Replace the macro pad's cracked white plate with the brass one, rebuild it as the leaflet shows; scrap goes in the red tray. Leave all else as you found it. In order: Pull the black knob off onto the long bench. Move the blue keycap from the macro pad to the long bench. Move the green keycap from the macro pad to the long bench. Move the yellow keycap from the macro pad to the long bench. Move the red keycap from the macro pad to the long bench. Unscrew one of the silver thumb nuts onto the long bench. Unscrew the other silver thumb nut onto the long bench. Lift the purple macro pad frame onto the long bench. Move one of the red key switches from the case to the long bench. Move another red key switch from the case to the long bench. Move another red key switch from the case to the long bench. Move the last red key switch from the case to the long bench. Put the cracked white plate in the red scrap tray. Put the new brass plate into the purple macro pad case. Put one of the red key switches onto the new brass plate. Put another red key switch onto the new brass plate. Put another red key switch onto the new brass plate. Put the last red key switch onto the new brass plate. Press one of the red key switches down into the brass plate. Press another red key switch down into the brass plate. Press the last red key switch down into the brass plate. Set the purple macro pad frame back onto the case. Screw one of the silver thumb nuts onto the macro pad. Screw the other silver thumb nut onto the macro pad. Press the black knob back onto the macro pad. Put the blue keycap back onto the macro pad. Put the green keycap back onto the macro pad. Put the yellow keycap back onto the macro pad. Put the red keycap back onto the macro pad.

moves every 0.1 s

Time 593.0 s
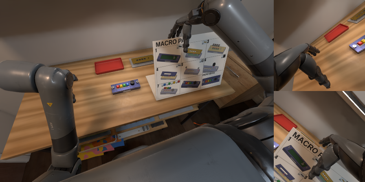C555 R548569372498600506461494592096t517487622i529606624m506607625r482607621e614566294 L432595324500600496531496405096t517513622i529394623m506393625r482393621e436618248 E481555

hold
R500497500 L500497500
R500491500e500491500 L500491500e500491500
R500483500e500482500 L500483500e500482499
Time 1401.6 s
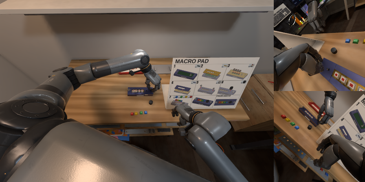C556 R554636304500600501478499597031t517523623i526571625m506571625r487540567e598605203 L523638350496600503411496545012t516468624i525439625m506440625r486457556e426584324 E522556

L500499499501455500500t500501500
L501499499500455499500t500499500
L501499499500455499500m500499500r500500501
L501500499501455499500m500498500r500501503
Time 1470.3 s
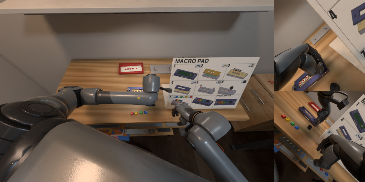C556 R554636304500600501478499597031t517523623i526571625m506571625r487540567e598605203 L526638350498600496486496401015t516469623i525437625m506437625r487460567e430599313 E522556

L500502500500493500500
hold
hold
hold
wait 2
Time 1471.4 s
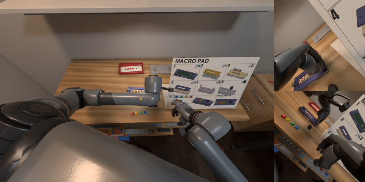C556 R554636303500600501478499597031t517523623i526571625m506571625r487540567e598605203 L526639350498600496492496400009t516466624i525441625m506440625r487460567e432601313 E522556

Lt501494498i500504499m500504498r500500498
Lt501493498i500505499m500505498r500500497
L500501500
Lr500500497
Li500504499m500504499r500500497
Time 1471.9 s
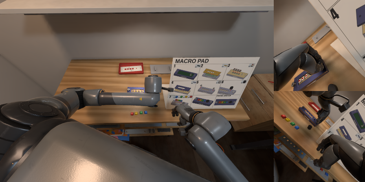C556 R554636304500600501478499597031t517523623i526571625m506571625r487540567e598605203 L526639350498600496492496400004t517463623i524443624m506442624r487460563e432601313 E522556

Lt501494498
Li500504499m500504499r500500497
L500500500500502500500
L500500500500507500500r500500497
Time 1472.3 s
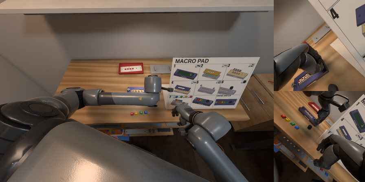C556 R554636304500600501478499597031t517523623i526571625m506571625r487540567e598605203 L526639350498600496489496401004t517464623i524443624m506443624r487460560e432600313 E522556

L500500500500513500500
L499501500500519500500
L499501500500522500500r500499499
L500501500500523500500
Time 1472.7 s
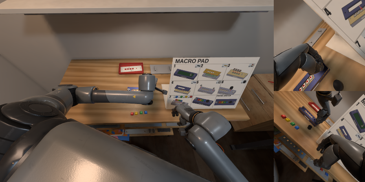C556 R554636304500600501478499597031t517523623i526571625m506571625r487540567e598605203 L526639350497600497462496408004t518464623i524443625m506444624r487459558e425597313 E522556

L500500500500524500500
L499500500500524500500t499494498r500499499
L499500500500523500500
L500500500500523500500
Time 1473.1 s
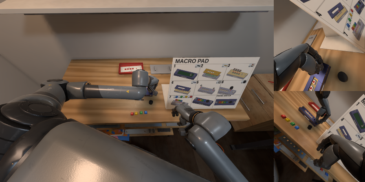C556 R554636304500600501478499597031t517523623i526571625m506571625r487540567e598605203 L525639349496600499432496426002t517463623i524444624m506445624r487458557e418590315 E522556

L500501500500523500500
L499500500500523500500t501495499r500499500
L500500501500523500500t501496499
L500499501499523500500
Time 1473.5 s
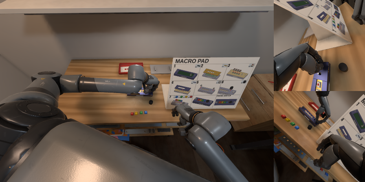C556 R554636304500600501478499597031t517523623i526571625m506571625r487540567e598605203 L524639348495600500411496454000t518461622i524445624m506445624r486457557e415582318 E522556

L500499501499524500500t500496499
L500500500500524499500
L500499500500523499500
L500499500500523500500
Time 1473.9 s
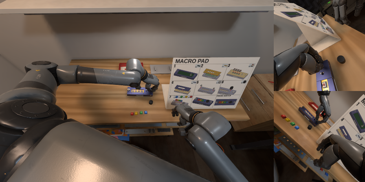C556 R554636304500600501478499597031t517523623i526571625m506571625r487540567e598605203 L523639348496600502401496487000t518461622i524445624m506445624r486457557e414574322 E522556

L500500500500521500500
L500500500500516500500
L501499500500510500500
Lt500497499
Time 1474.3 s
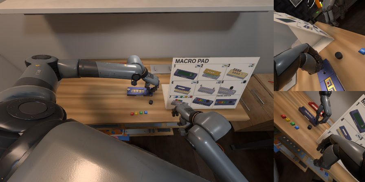C556 R554636303500600501478499597031t517523623i526571625m506571625r487540567e598605203 L523639348497600503400497508000t518461623i524445624m506446624r486457557e417570325 E522556

Lt500496499
Li500502499m500502499
hold
Li500501500m500501500r500500501
Lt499501500i500497501m500497501r500502504
L501499500499496501500t499506501i501493501m500493501r500502507
L501499499499489501500t499507501i501492501m500492501r500500507
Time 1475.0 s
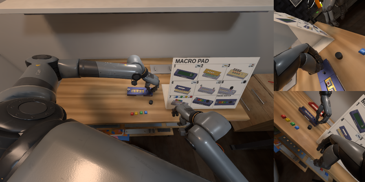C556 R554636304500600501478499597031t517523623i526571625m506571625r487540567e598605203 L523639348496600502400496505004t518463623i524443624m506443624r487459560e417570325 E522556

L501499498500478500500t499507500i501493500m500493500r500500506
L500499499501466500500t500504500i500497500m500497500r500501504
L500498499500458500500t500501500
L501499499500457500500
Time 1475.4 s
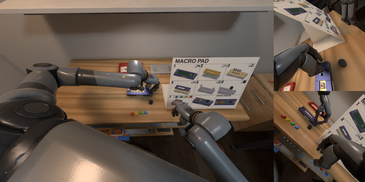C556 R554636304500600501478499597031t517523623i526571625m506571625r487540567e598605203 L524638348495600499408495461016t517470623i525437625m506437624r487460567e414577321 E522556

L501500500501457500500
L501501501501457500500
L501502500501457500500
L501502500501457500500
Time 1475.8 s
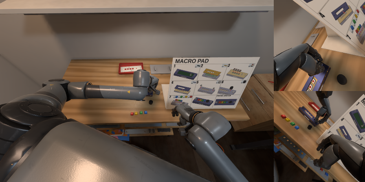C556 R554636304500600501478499597031t517523623i526571625m506571625r487540567e598605203 L526638349497600497449496414015t517469624i525437625m506437624r487460567e421592315 E522556

L501502500501462501500
L500502499500471501500
L500501499500482501500
L500501499500492501500
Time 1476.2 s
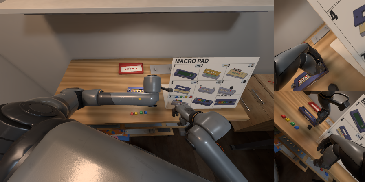C556 R554636304500600501478499597031t517523623i526571625m506571625r487540567e598605203 L526638350499600496490496401015t517469624i525437625m506437624r487460567e431601312 E522556

hold
hold
hold
L499500500
L499500501
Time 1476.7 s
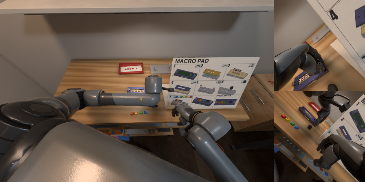C556 R554636304500600501478499597031t517523623i526571625m506571625r487540567e598605203 L526639350498600496492496400015t517469624i525437625m506437624r487460567e432601312 E522556

L499501501t500495500i500505500m500505500
L499500501
Lt500495500i500505500m500505500
Lt500499500i500501500m500505500
Lt500496499i500502499m500501499r500500499
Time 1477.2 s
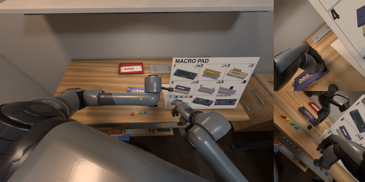C556 R554636304500600501478499597031t517523623i526571625m506571625r487540567e598605203 L526638350498600496492496400009t517467624i525440625m506442625r487460567e432601312 E522556

L500501500t501492497i500504498m500503498r500500497
Lt500493498i500503499m500501498
Lt500494498i500503499m500503499r500500497
L500500500500502500500t500496499m500502500r500500497
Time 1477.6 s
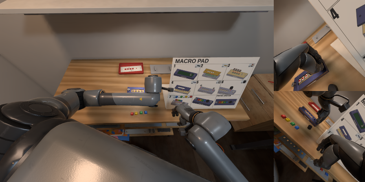C556 R554636304500600501478499597031t517523623i526571625m506571625r487540567e598605203 L526639350498600496491496400003t517463623i524443624m506443624r487460564e432601312 E522556

L500500500500507500500r500500497
L499500500500513500500t500497499r500500497
L499500500500519500500t500496499r500499498
L499500500500522500500i500501500m500501499r500499498
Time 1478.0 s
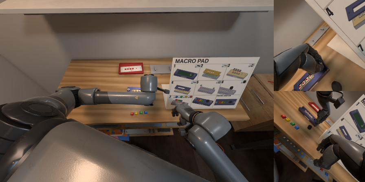C556 R554636304500600501478499597031t517523623i526571625m506571625r487540567e598605203 L525639350497600497470496405002t517462623i524443624m506444624r487459560e428599313 E522556

L499500500500523500500i500502500
L500500501500524500500t500496499m500501499r500499498
L500500501500524500500t500496499
L500501501500523499500t500495498i500503499r500499498
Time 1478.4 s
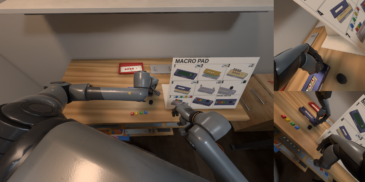C556 R554636304500600501478499597031t517523623i526571625m506571625r487540567e598605203 L525639349496600498442496418001t517462623i524443624m506444623r487458558e420593314 E522556

L500500501500523499500m500502500
L500500501500524500500
L500499501500524500500t500496499r500499499
L500499500499523500500
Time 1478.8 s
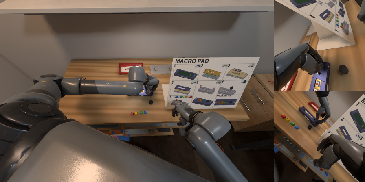C556 R554636303500600501478499597031t517523623i526571625m506571625r487540567e598605203 L524639349495600500416496446000t518461622i524444624m506445624r486457557e415585316 E522556

L500500500499523500500
L500500500500524500500
L500499500500524500500
L500500500500523500500
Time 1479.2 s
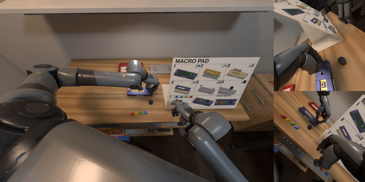C556 R554636304500600501478499597031t517523623i526571625m506571625r487540567e598605203 L524639348495600501403496475000t518461622i524444624m506445624r486457557e414576321 E522556

L500500500500523500500
L500499500500521500500
L500500500499516500500
L501500499499510500500
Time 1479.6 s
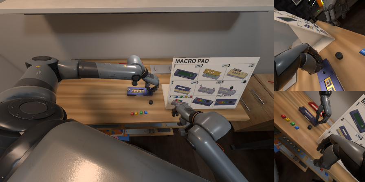C556 R554636303500600501478499597031t517523623i526571625m506571625r487540567e598605203 L523639348496600502400496504000t518461622i524444624m506445624r486457557e416571325 E522556

L501500499t500497499
L500500499500501500500i500501500m500500499r500501501
hold
Lt500496499i500502500m500501500
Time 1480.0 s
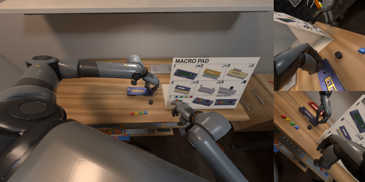C556 R554636304500600501478499597031t517523623i526571625m506571625r487540567e598605203 L523639348496600502400496508000t518461622i524444624m506444623r487458557e417570325 E522556

L501500499t499496499i500501500m500501500r500500501
Lt499502500i500497500m500498500r500501504
L501500499500496500500t499506501i501494501m500494501r500503507
L501499500500489500500t499508501i501493501m500493501r500502508
L501498500500477500500t499507501m500494501
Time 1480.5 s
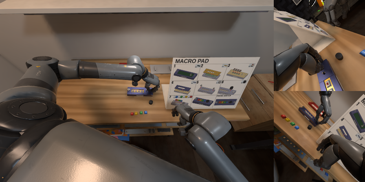C556 R554636303500600501478499597031t517523623i526571625m506571625r487540567e598605203 L523639348496600502400496501009t517466623i525440625m506440624r487460564e416571324 E522556

L501498500500465500500
L500499500500459500500t500501500m500499500
L500499500500457500500
L501499500501457500500
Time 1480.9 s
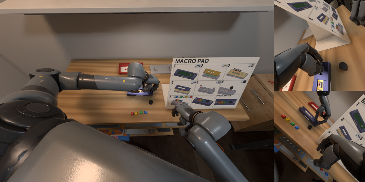C556 R554636304500600501478499597031t517523623i526571625m506571625r487540567e598605203 L524638349495600499411495455015t517469624i525438625m506437625r487460566e415582318 E522556

L501500501501457500500
L501501501501457500500
L500502501501457500500
L500501500501462501500
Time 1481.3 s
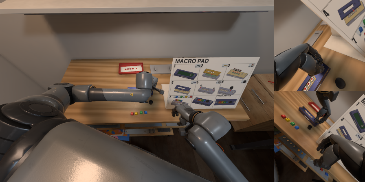C556 R554636304500600501478499597031t517523623i526571625m506571625r487540567e598605203 L525638350498600496462496407015t517469623i525438625m506437625r487460566e424596313 E522556

L500501500501470501500
L500501500500481501500
L500501500500491501500
hold
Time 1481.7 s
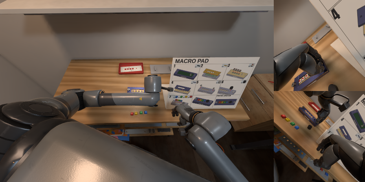C556 R554636304500600501478499597031t517523623i526571625m506571625r487540567e598605203 L526639351498600496492496400015t517469623i525438625m506437625r487460566e432602311 E522556

hold
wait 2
Lt500497500i500504500m500503500
Lt500495500i499506500m500505500
Li499507499m500505500
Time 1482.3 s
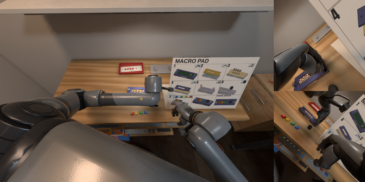C556 R554636304500600501478499597031t517523623i526571625m506571625r487540567e598605203 L526639351498600496492496400009t517466624i525441625m506440625r487460566e433602312 E522556

Lt500495500i500504499m500505500
L500501500500501500500t500499499i500503499m500501499
L500500500500505500500t501496499i500504499m500502499r500500499
L500500501500509500500t501496499m500502499r500500497
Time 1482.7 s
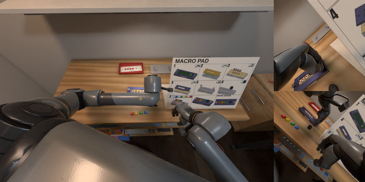C556 R554636304500600501478499597031t517523623i526571625m506571625r487540567e598605203 L526639351498600496487496401003t517464623i524445624m506443624r487460566e432601312 E522556

L500500500500514500500t500497499
L499500500500519500500m500501500r500500497
L499500500500521500500t500497499r500499498
L499500500500521500500i500503499r500499498
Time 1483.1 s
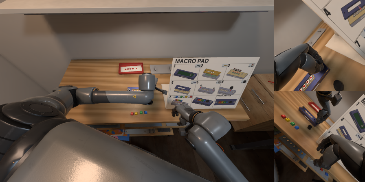C556 R554636304500600501478499597031t517523623i526571625m506571625r487540567e598605203 L526639350497600497464496407002t517463623i524445624m506444624r487460563e426598313 E522556

L499501500500521500500t500496499m500501499r500499498
L499500500500521499500t500495499i500504499m500502499r500500497
L499501501500521499500t501494498r500500497
L499500501500521500500t500494498m500502499
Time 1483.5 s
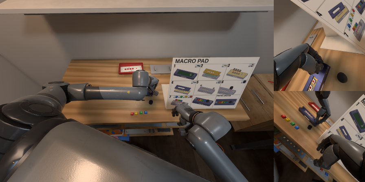C556 R554636304500600501478499597031t517523623i526571625m506571625r487540567e598605203 L525639349496600498434496425000t518461623i524446624m506445624r487459559e419592314 E522556

L499500501500521500500t500494498i500504499r500499498
L500500501500521500500r500499498
L500500501500521500500
L500500501500521500500r500499499
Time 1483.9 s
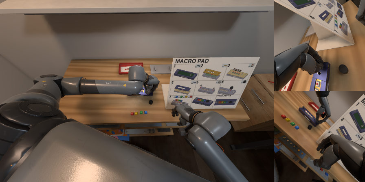C556 R554636304500600501478499597031t517523623i526571625m506571625r487540567e598605203 L525639349495600500414496448000t518460622i524447624m506444623r487458557e415585316 E522556

L500500501499521500500
L500500501499521500500
L500499500500521500500
L500499500500521500500
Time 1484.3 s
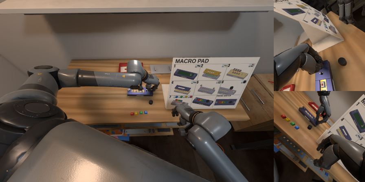C556 R554636303500600501478499597031t517523623i526571625m506571625r487540567e598605203 L524639348495600501403496478000t518460622i524447624m506444624r486457557e414577320 E522556

L500500500500521500500
L500499500500520500500t500497499i500502499
L500499500500517500500t500496499i500503499
L500499500500512500500t500499500i500501499m500501500
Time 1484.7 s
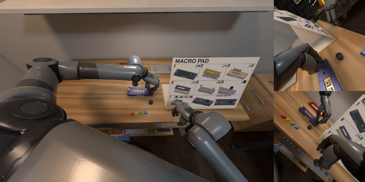C556 R554636303500600501478499597031t517523623i526571625m506571625r487540567e598605203 L523639348496600502400496504000t518460622i524447624m506445623r486457557e416572324 E522556

L500499500500507500500r500500501
Lt500498499
Lr500501501
hold
Lt500498500
Lt500499500i500501500
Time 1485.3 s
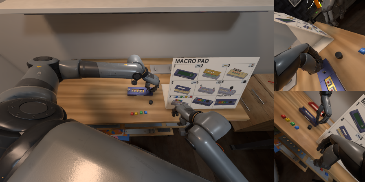C556 R554636303500600501478499597031t517523623i526571625m506571625r487540567e598605203 L523639348496600502400496508000t518460622i524446624m506444624r487458558e417571325 E522556

L500499500499498500500t500501500i500499500m500499500r500499500
L501499500499492500500i500498500m500498500
L502499501500484500500t500502500i500497500m500497500
L502499501501474500500t500503500i500497500m500497500
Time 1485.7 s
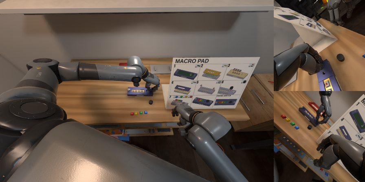C556 R554636304500600501478499597031t517523623i526571625m506571625r487540567e598605203 L524638349495600501400495491003t518462623i524445624m506442624r486457558e416572324 E522556

L501499500501467500500t500504500i500495500m500496500
L501500500500463500500m500496500
L501501500500463499500t500501500m500498500
L501502500501470499500
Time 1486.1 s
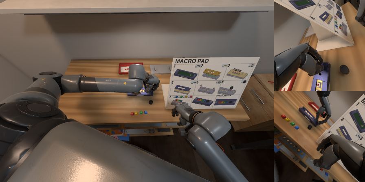C556 R554636304500600501478499597031t517523623i526571625m506571625r487540567e598605203 L525638349496600499418496443010t518466623i525440624m506438624r486457558e415583318 E522556

L500502500501478500500i500501500
L500501500500488500500i500501500
L500501500t500499500
hold
hold
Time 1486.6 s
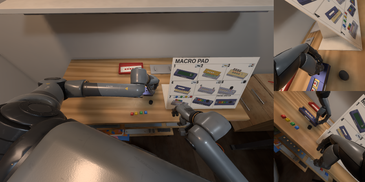C556 R554636304500600501478499597031t517523623i526571625m506571625r487540567e598605203 L526639349497600498427497431010t518466623i525440624m506438624r486457558e417588315 E522556

Lt499503501i500499501m500502501r500503509
L500500500500500501500m500504501
Li500499500
L500501500500503500500t500499500i500502500m500501500
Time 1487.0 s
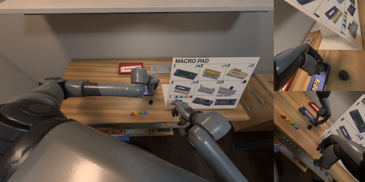C556 R554636303500600501478499597031t517523623i526571625m506571625r487540567e598605203 L526639350496600498427496432011t517468624i525439625m506441625r487460567e417588316 E522556

L499501500500507500500t500494499i500503499m500502498r500500499
L499501499500511500500t500490498i500506499m500503498r500500497
L500501499500514500500m500504498
L500500500500515500500r500500497
